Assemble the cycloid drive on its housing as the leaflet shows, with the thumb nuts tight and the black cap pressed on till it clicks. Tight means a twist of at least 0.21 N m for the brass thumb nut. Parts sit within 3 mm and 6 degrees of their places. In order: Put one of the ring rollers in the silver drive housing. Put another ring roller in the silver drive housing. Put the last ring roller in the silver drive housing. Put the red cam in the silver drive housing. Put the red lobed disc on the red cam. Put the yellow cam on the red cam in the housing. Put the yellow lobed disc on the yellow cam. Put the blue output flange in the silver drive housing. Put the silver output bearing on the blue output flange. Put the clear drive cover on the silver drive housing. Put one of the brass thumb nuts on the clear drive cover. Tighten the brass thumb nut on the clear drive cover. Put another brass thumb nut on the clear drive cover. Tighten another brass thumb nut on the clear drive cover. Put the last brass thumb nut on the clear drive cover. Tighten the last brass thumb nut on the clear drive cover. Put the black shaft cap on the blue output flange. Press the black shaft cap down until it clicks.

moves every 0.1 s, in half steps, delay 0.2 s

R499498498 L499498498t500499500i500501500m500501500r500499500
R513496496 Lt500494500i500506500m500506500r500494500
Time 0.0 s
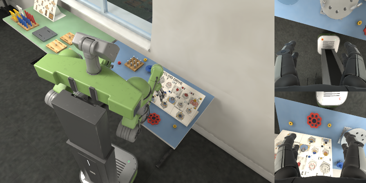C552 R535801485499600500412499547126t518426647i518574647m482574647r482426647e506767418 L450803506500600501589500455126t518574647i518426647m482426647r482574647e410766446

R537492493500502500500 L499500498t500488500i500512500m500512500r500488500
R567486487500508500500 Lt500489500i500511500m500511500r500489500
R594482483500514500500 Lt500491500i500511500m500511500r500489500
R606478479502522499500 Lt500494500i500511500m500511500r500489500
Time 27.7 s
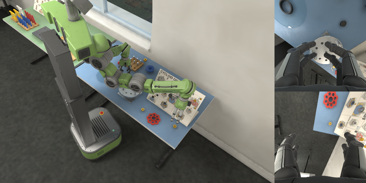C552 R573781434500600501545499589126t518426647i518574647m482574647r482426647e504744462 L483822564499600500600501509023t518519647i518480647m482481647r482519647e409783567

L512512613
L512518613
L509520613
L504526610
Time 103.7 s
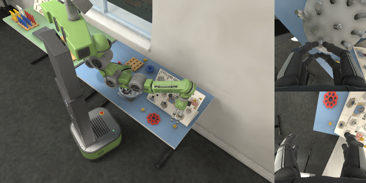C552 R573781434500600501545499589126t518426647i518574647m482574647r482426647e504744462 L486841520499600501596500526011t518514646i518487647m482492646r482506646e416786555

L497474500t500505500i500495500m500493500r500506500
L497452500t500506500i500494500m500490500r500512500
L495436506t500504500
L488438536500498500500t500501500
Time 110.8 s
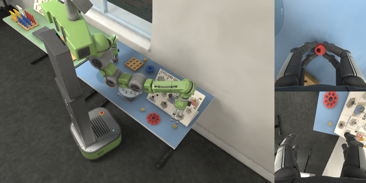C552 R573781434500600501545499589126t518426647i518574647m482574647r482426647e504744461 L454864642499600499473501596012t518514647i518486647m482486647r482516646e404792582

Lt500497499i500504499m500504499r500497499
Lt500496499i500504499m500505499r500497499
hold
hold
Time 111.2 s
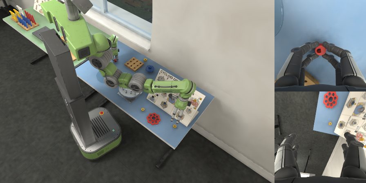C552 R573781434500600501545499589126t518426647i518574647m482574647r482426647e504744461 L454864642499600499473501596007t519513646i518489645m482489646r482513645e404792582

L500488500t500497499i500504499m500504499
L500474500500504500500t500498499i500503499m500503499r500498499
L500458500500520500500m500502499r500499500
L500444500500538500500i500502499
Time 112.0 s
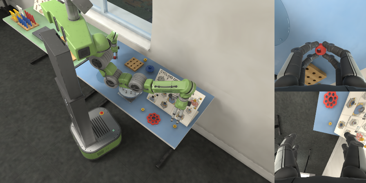C552 R573781434500600501545499589126t518426647i518574647m482574647r482426647e504744461 L455851641499600500505500600008t519513646i518489646m482489646r482514646e404789581

L504442495499580502500
L510442493500580500500
L514444488500580500500
L515448483499580502500
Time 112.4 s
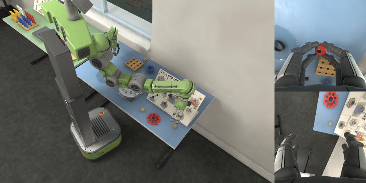C552 R573781434500600501545499589126t518426647i518574647m482574647r482426647e504744461 L456839640499600501560500580007t519513646i518489646m482489646r482514645e405784582

L517448480499580502500
L517450477497580500500
L518454476498572499500
L517460480500560500500
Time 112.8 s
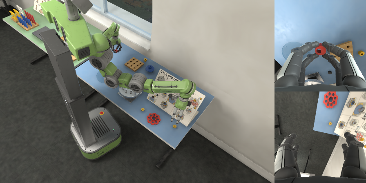C552 R573781434500600501545499589126t518426647i518574647m482574647r482426647e504744461 L460826634499600501597501526007t518513646i518489646m482489646r482514645e406778581

L513480482500540500500
L508500489498520499500
L504506495498508499500
L500502500t500498499i501503499m501502499r501498499
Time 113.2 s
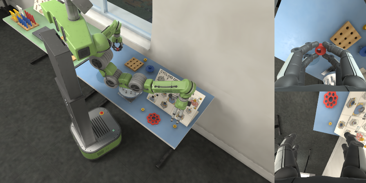C552 R573781434500600501545499589126t518426647i518574647m482574647r482426647e504744461 L463822630500600501600500495007t518513646i518489646m482489646r482514645e407775581

Li501503499m501502499r501498499
Li501503499m501502499r501498499
Lt499497499i501504499m501504499r501497499
Li501505498m501505498r501496498 B499496500
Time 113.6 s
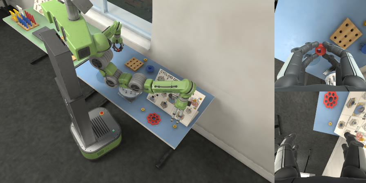C552 R573781434500600501545499589126t518426647i518574647m482574647r482426647e504744461 L463822630500600501600500494008t519513646i518489646m482489646r482514645e407775581

Lt499496499i501505498m501505498r501496499 B496489500
Li501505498m501504498r501496499 B493480500
Li501504499m501504499r501496499 B491471500
Lt500497499i501504499m501503499r501497499 B489464500
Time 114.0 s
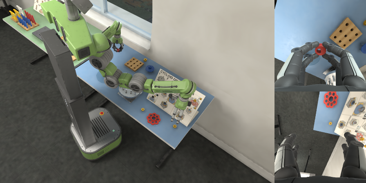C552 R574780432500600501545499589126t518426647i518574647m482574647r482426647e505744457 L464822628500600500600500494007t518513646i518489646m482489646r482513645e408775576

Lt500498499i501503499m501503499r501498499 B486457500
Li501502499m501502499r501499500 B484452500
Lt500499499i501502499m501501499r501500500 B483447500
Li501502499m501501500r501499500 B482444500
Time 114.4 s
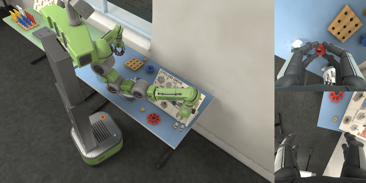C552 R580781412500600501545499589126t518426647i518574647m482574647r482426647e510744439 L470822608500600501600500494007t519513646i518489646m482489646r482513645e414775559

Li501502499m501502499r501498499 B481441501
Lt499496499i501504499m501504499r501496499 B481440501
Lt499495499i501506498m501506498r501495498 B481440500
Lt499495498i501507497m501506498r501494498 B481441500
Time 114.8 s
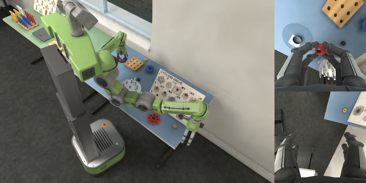C552 R586781391500600501545499589126t518426647i518574647m482574647r482426647e518744415 L476822587500600501600500494008t519513646i518489646m482488646r482514645e421775534

Lt500496498i501506497m501505498r501496498 B482444500
Lt500498499i501504499m501503499r501497499 B483448500
Li501502499m501502499r501498499 B485453500
Li501503499m501503499r501498499 B486458500
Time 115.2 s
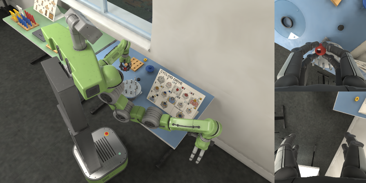C552 R594781365500600501545499589126t518426647i518574647m482574647r482426647e525744391 L483822562500600501600500494006t519512646i518490645m482489646r482513645e428775510

Li501504498m501503499r501498499 B489465500
Li501504498m501503499r501497499 B491472500
Lt499497499i501504498m501503499r501497499 B494480500
Li501504499m501504499r501496499 B496488500
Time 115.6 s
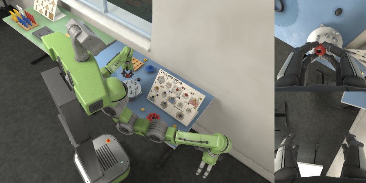C552 R599781348500600501545499589126t518426647i518574647m482574647r482426647e529744375 L488822545500600501600500494007t519513646i518489645m482489646r482514645e433775494

Lt499496499i501504499m501504499r501496499
Li501504499m501504499r501496499
Lt500497499i501504499m501504499r501497499
Lt500498499i501503499m501503499r501498500
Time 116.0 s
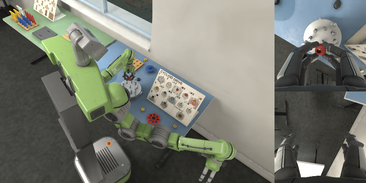C552 R600781344500600501545499589126t518426647i518574647m482574647r482426647e530744372 L490822541500600501600500494007t518512646i518489646m482489646r482513645e434775491

Lt500499499i501502499m501502499r501500500
Li501501499m501501499r501500500
Lt499500500i501501500r501500500
Lt500498499i501503499m501502499r501498499
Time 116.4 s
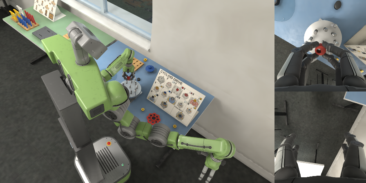C552 R600781345500600501545499589126t518426647i518574647m482574647r482426647e530744372 L490822541500600501600500494008t519513646i518489646m482489646r482514646e434775491

Lt500496499i501505498m501505499r501496498
L496500502i501505498m501504499r501496498
Li501505498m501504499r501496499
L501502496500512500500t499498499i501504498m501503498r501497499
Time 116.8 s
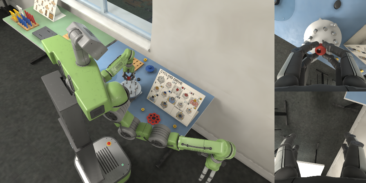C552 R600781344500600501545499589126t518426647i518574647m482574647r482426647e530744372 L490822541500600501600500494007t519512646i518489646m482489646r482513645e434775491

L506508489500528500500i501503499m501502499r501498499
L511514486500546500500t499499499i501502499m501502499r501499499
L513516485500560500500t500498499i501503499m501502499r501498499
L512518487500564500500t500496499i501504499m501504499r501496499
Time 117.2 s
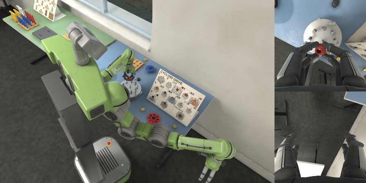C552 R600781344500600501545499589126t518426647i518574647m482574647r482426647e530744372 L490823539500600501598500480007t518513646i518489645m482489646r482513645e434775491

L508520489500560497500t500495498i501507497m501506498r501494498
L502528494500542497500i501507497m501506498r501494498
L498534499500522500500i501506497m501505498r501495498
L497534500500508500500t499497499i501505498m501504498r501496499
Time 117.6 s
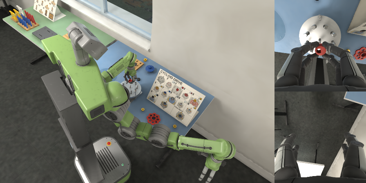C552 R600781345500600501545499589126t518426647i518574647m482574647r482426647e530744372 L493828537500600501580500440006t519512646i518490645m482489646r482513645e434775490

L497532500i501504499m501504499r501496499
L496522502i502505499m501504499r502496499
Li502504499m501504499r502496499
Lt500497499i502504498m501504498r502497499
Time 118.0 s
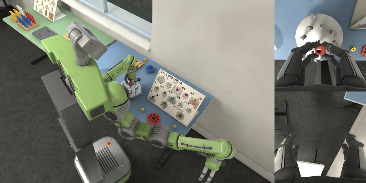C552 R600781344500600501545499589126t518426647i518574647m482574647r482426647e530744372 L492835537500600500576500436007t518512646i518489646m482489646r482513645e434778490

Lt500498499i502503498m501503499r502498499
Li502503499m501502499r502498499
Li502503499m501502499r502498499
L497500500500504500500t499497499i502504499m501503499r502496499
